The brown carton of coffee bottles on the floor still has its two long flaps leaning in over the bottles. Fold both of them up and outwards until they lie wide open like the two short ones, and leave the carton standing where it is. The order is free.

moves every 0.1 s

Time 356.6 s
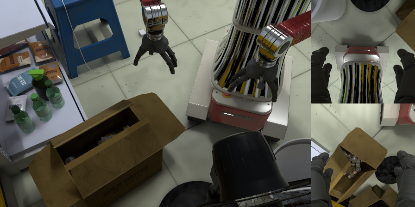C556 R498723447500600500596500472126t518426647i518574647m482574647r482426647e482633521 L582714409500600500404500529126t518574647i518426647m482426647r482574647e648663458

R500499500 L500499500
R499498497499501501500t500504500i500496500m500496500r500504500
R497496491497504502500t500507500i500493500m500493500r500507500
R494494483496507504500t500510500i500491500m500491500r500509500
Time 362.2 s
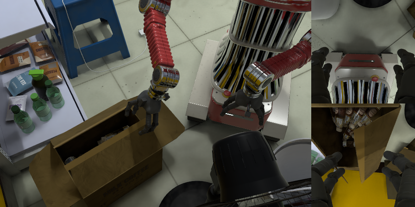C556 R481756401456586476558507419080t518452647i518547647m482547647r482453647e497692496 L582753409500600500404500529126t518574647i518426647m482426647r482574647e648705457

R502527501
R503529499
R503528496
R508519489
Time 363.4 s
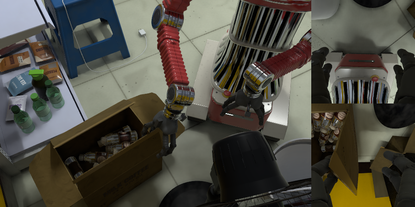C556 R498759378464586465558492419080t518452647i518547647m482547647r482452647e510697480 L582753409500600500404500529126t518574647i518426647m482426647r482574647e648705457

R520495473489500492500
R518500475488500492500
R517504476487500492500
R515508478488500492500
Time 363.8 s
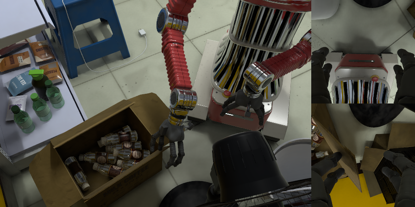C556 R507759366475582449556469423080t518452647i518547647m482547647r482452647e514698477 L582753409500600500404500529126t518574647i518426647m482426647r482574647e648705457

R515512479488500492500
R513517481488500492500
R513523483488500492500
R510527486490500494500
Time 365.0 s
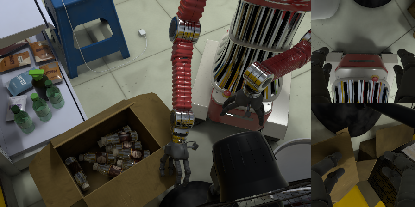C556 R515781355488572431549444433080t518452647i518547647m482547647r482452647e525699467 L582753409500600500404500529126t518574647i518426647m482426647r482574647e648705457

hold
R499498501
R494493506501500500500
R488488513502500501500
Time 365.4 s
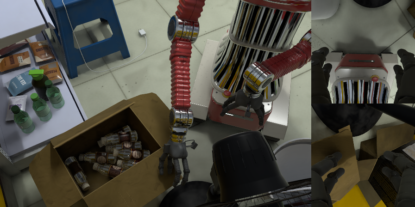C556 R514780356488572432549444433080t518452647i518547647m482547647r482452647e524699469 L582754409500600500404500529126t518574647i518426647m482426647r482574647e648705457

R482483521504500501500
R477479528505500502500
R472475532505499502500
R471474533505499502500
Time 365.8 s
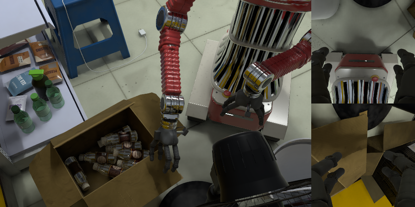C556 R503771368486576437551451429080t518452647i518547647m482547647r482452647e513699481 L582754409500600500404500529126t518574647i518426647m482426647r482574647e648705457

R469474534506499502500
R469474535507499502500
R469476535507499502500
R468476535507500503500
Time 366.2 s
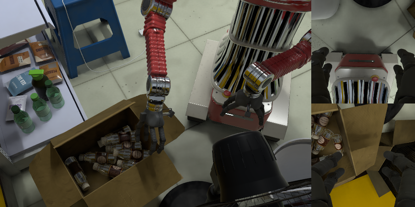C556 R491762381484581443553459426080t518452647i518547647m482547647r482452647e499693493 L582754409500600500404500529126t518574647i518426647m482426647r482574647e648705457

R468478535507500503500
R468479536508499503500
R467481537509499503500
R466483537509499503500
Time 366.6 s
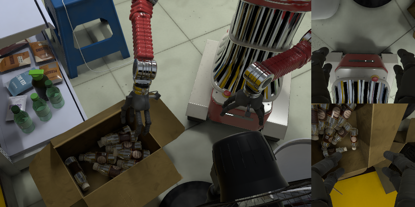C556 R476753398480587454555471422080t518452647i518547647m482547647r482452647e487684503 L582754409500600500404500529126t518574647i518426647m482426647r482574647e648705457

R466486538510499503500
R467488536510499504500
R469492534510499504500
R473496530510500503500
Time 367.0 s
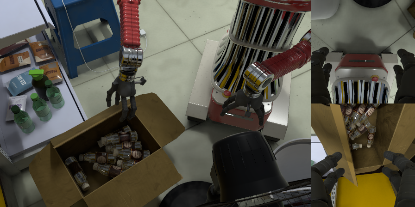C556 R462750413476591466558485420080t518452647i518547647m482547647r482452647e478672510 L582753409500600500404500529126t518574647i518426647m482426647r482574647e648705457

R480499523508500503500
R485500516506500502500
R493500509503500501500
hold
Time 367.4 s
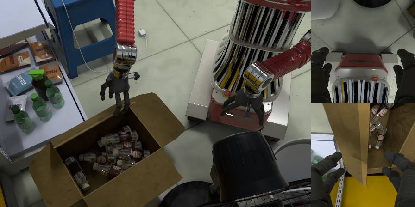C556 R456750419474592473558493419080t518452647i518547647m482547647r482452647e475668512 L582754409500600500404500529126t518574647i518426647m482426647r482574647e648705457

hold
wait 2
R500499500
R500504500
R500512501
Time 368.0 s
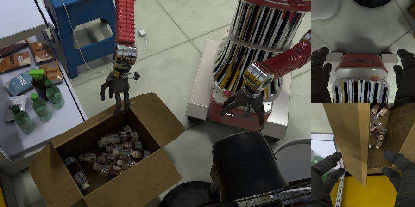C556 R456751418473592473558493419080t518452647i518547647m482547647r482452647e475669512 L582753409500600500404500529126t518574647i518426647m482426647r482574647e648705457

R501521502
R500527502500501500500
R499530503
R496529506
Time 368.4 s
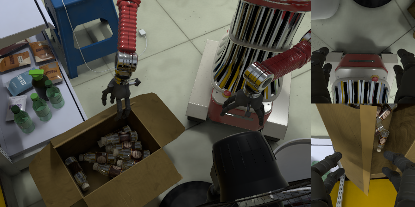C556 R456762419474593473557493419080t518452647i518547647m482547647r482452647e479674510 L582754409500600500404500529126t518574647i518426647m482426647r482574647e648705457

R492521513
R488509520
R483493526501500501500
R481482529502500502500
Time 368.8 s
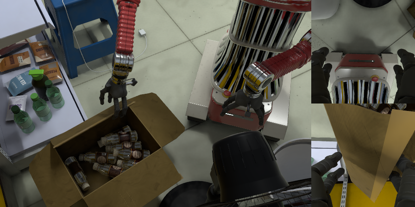C556 R451767426473593473558493419080t518452647i518548647m482548647r482452647e479673513 L582754409500600500404500529126t518574647i518426647m482426647r482574647e648705457

R479477531503500503500
R479479533506500504500
R478483533508500505500
R477487535510500506500
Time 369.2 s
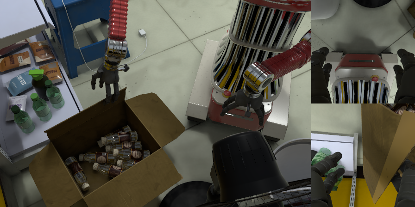C556 R443759438469593479558501418080t518452647i518548647m482548647r482452647e472660520 L582754409500600500404500529126t518574647i518426647m482426647r482574647e648705457

R478493534511500507500
R478499532512500508500
R480505530513500509500
R481510528513500509500
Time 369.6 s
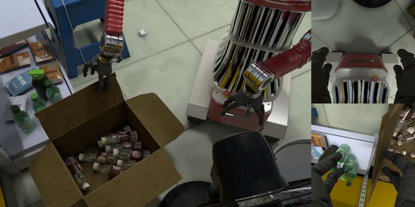C556 R433758452459591493557520420080t518452647i518548647m482548647r482452647e470656521 L582753409500600500404500529126t518574647i518426647m482426647r482574647e648705457

R483517525512501508500
R484524524512501508500
R487528519511500508500
R491531515509500507500
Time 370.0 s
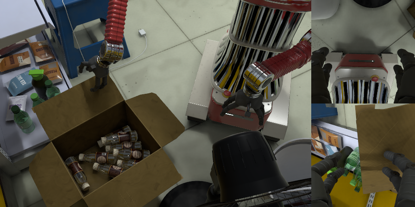C556 R425768464447584511552542426080t518452647i518548647m482548647r482452647e475665518 L582753409500600500404500529126t518574647i518426647m482426647r482574647e648705457

R495530510506500505500
R497526506504500503500
R498520502
R500516501
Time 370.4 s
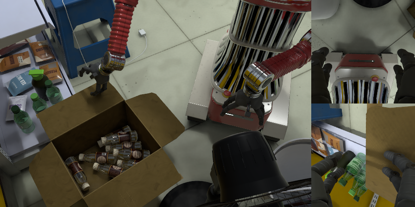C556 R423779467443580516550550429080t518452647i518548647m482548647r482452647e480675512 L582753409500600500404500529126t518574647i518426647m482426647r482574647e648705457

R500510500
R501504500
hold
hold
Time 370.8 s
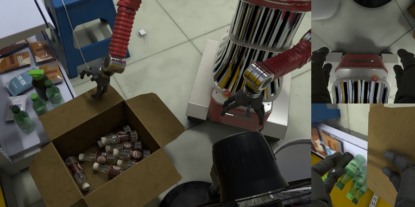C556 R423782467443580516550550429080t518452647i518548647m482548647r482452647e482677510 L582754409500600500404500529126t518574647i518426647m482426647r482574647e648705457

hold
R500489500t500496500i500504500m500504500r500496500
R501479500498500499500t500493500i500508500m500507500r500493500
R503467498497500498500t500490500i500510500m500510500r500490500
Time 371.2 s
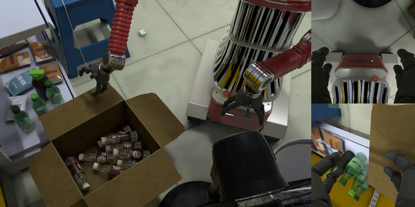C556 R423777467443581515550548428091t518446647i518553647m482553647r482447647e480674513 L582754409500600500404500529126t518574647i518426647m482426647r482574647e648705457

R507461496496500497500t500490499i500511499m500511499r500489499
R512454492496500497500t500489499i500511499m500511499r500489499
R517455490496500497500t500490500i500510500m500510500r500490500
R518458488496500497500
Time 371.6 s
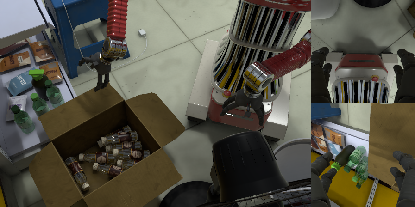C556 R429759463447584510552542426118t518433647i518567647m482567647r482433647e472660520 L582754409500600500404500529126t518574647i518426647m482426647r482574647e648705457

R517465489497500497500t500498500m500503500r500497500
R513474491498500498500
R509481493
R505490497
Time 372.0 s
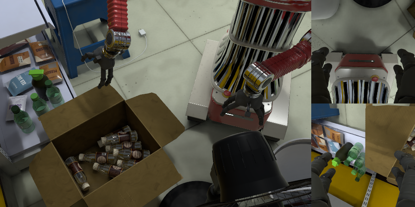C556 R434749459448585507553539425120t518432647i518568647m482568647r482432647e468651522 L582754409500600500404500529126t518574647i518426647m482426647r482574647e648705457

hold
hold
hold
hold
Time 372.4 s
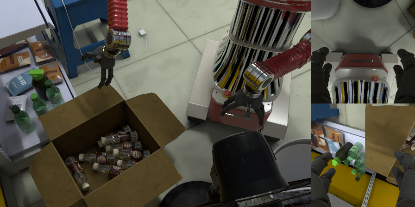C556 R434749459449585508553539425120t518432647i518568647m482568647r482432647e468651522 L582753409500600500404500529126t518574647i518426647m482426647r482574647e648705457

hold
hold
hold
hold
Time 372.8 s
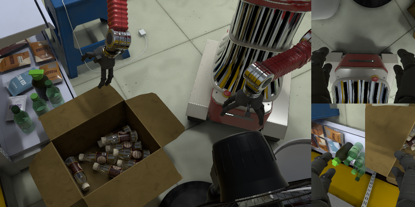C556 R434749459449585508553539425120t518432647i518568647m482568647r482432647e468651522 L582754409500600500404500529126t518574647i518426647m482426647r482574647e648705457

done
